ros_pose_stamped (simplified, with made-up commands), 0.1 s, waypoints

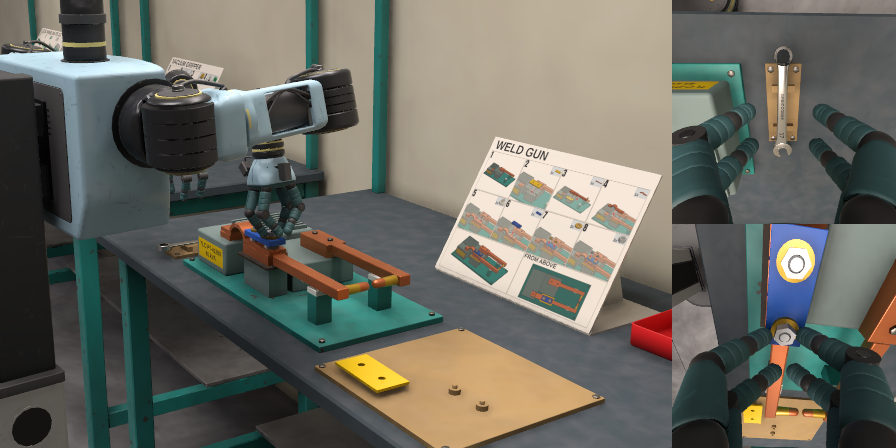R 431 62 129, 0 -17 -99, 100 3 0, 20, tips 18 -18 131, 19 18 131, -19 10 128, -19 -10 128. L 449 425 130, 3 3 -100, 11 99 3, 49, tips 19 33 131, 19 -32 131, -19 -32 131, -19 33 131. Base. Camera -523 -1290 611, 60 75 -27, 78 -63 1
right_pose: {position: {x: 0.4307, y: 0.0623, z: 0.1292}, orientation: {x: 0.693, y: 0.716, z: -0.060, w: 0.059}}
right_gripper: {position: 0.0199}
right_thumb: {thumb_x: 0.0182, thumb_y: -0.0178, thumb_z: 0.1307}
right_index: {index_x: 0.0186, index_y: 0.0184, index_z: 0.1311}
right_middle: {middle_x: -0.0186, middle_y: 0.0098, middle_z: 0.1284}
right_ring: {ring_x: -0.0186, ring_y: -0.0099, ring_z: 0.1284}
left_pose: {position: {x: 0.4490, y: 0.4249, z: 0.1297}, orientation: {x: 0.053, y: 0.998, z: 0.014, w: 0.016}}
left_gripper: {position: 0.0488}
left_thumb: {thumb_x: 0.0186, thumb_y: 0.0326, thumb_z: 0.1307}
left_index: {index_x: 0.0186, index_y: -0.0324, index_z: 0.1307}
left_middle: {middle_x: -0.0186, middle_y: -0.0324, middle_z: 0.1309}
left_ring: {ring_x: -0.0186, ring_y: 0.0326, ring_z: 0.1311}
base: {forward: 0.0000, left: 0.0000, turn_left: 0.000}

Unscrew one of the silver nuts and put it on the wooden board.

right_pose: {position: {x: 0.4173, y: 0.0680, z: 0.1292}, orientation: {x: 0.936, y: 0.341, z: -0.081, w: 0.029}}
right_gripper: {position: 0.0202}
right_thumb: {thumb_x: 0.0182, thumb_y: -0.0182, thumb_z: 0.1306}
right_index: {index_x: 0.0186, index_y: 0.0178, index_z: 0.1309}
right_middle: {middle_x: -0.0186, middle_y: 0.0157, middle_z: 0.1299}
right_ring: {ring_x: -0.0186, ring_y: -0.0158, ring_z: 0.1299}
left_pose: {position: {x: 0.4493, y: 0.4255, z: 0.1288}, orientation: {x: 0.053, y: 0.998, z: 0.014, w: 0.016}}
left_gripper: {position: 0.0486}
left_thumb: {thumb_x: 0.0186, thumb_y: 0.0328, thumb_z: 0.1307}
left_index: {index_x: 0.0186, index_y: -0.0328, index_z: 0.1308}
left_middle: {middle_x: -0.0186, middle_y: -0.0328, middle_z: 0.1310}
left_ring: {ring_x: -0.0186, ring_y: 0.0330, ring_z: 0.1312}
base: {forward: 0.0005, left: 0.0000, turn_left: 0.000}
